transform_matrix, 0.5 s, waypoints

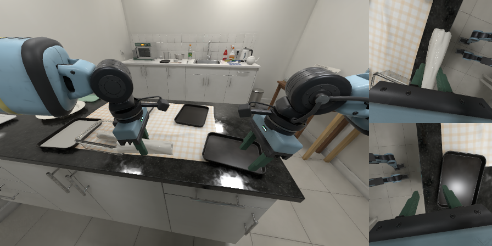R 442 -185 133, 10 21 -97, 99 0 10, 58. L 478 123 136, 10 -9 -99, -99 0 -10, 29. Base. Head 0 35. Camera 207 0 414, 82 0 -57, 0 -100 0
right matrix: -0.022 0.995 0.101 0.442 0.977 0.000 0.212 -0.185 0.211 0.103 -0.972 0.133; gripper: 0.058
left matrix: -0.010 -0.995 0.102 0.478 -0.996 0.001 -0.090 0.123 0.090 -0.102 -0.991 0.136; gripper: 0.029
base: 0.000 0.000 0.000
head: 0.002 0.612

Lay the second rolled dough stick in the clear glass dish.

right matrix: -0.022 0.995 0.100 0.443 0.977 0.000 0.212 -0.184 0.211 0.103 -0.972 0.133
left matrix: -0.011 -0.995 0.101 0.478 -0.996 0.002 -0.091 0.123 0.090 -0.102 -0.991 0.136; gripper: 0.026
base: 0.009 0.030 -0.019
